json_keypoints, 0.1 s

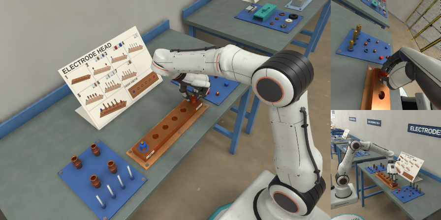R 583 -115 61, 2 0 -100, -25 -97 -1, 15, tips 22 49 176, 34 85 177, 9 86 177, -15 61 79, -31 60 72. Base. Camera 46 449 826, 54 -41 -73, -66 -75 -7
{"arm": {"points": [579.9, -115.1, 181.3, 587.2, -97.9, 61.4, 578.5, -132.1, 61.2], "thumb": [22.1, 48.7, 175.7], "index": [34.3, 85.0, 177.4], "middle": [9.3, 85.7, 177.2], "ring": [-14.6, 60.9, 79.1], "little": [-31.2, 59.7, 71.7]}, "base": [0.0, 0.0, 0.000]}

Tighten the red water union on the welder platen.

{"arm": {"points": [582.5, -115.9, 181.4, 590.1, -107.6, 61.5, 577.0, -123.2, 61.3], "thumb": [26.2, 77.9, 164.5], "index": [31.3, 70.5, 172.2], "middle": [8.4, 71.1, 170.8], "ring": [-14.1, 60.7, 79.4], "little": [-30.6, 59.6, 71.7]}, "base": [0.0, 0.1, 0.000]}
